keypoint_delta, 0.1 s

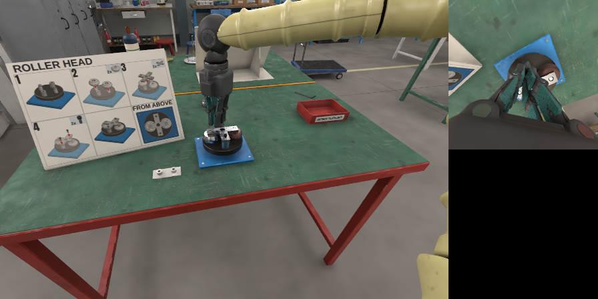R -22 338 562, 0 100 0, 84 0 -54, 8. Camera 1264, 0 64 77, 100 0 0

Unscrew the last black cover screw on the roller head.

R500501500489500508513501493
